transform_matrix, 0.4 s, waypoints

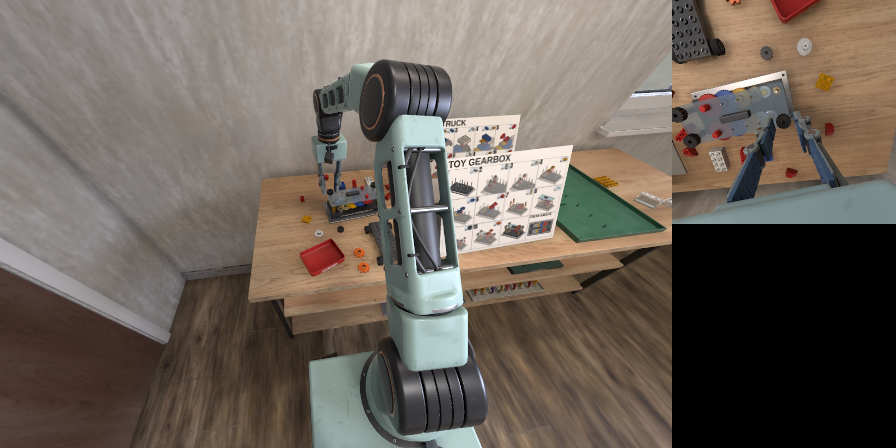R 623 59 103, 0 0 -100, -16 99 0, 33. Base. Head -8 48. Camera -2 124 605, 66 -9 -74, -14 -99 0
matrix: -0.988 -0.156 -0.002 0.623 -0.156 0.988 0.002 0.059 0.002 0.003 -1.000 0.103; gripper: 0.033
base: 0.000 0.000 0.000
head: -0.138 0.836

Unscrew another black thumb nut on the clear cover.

matrix: -0.806 0.591 0.000 0.623 0.591 0.806 0.003 0.059 0.002 0.002 -1.000 0.103
head: -0.136 0.834
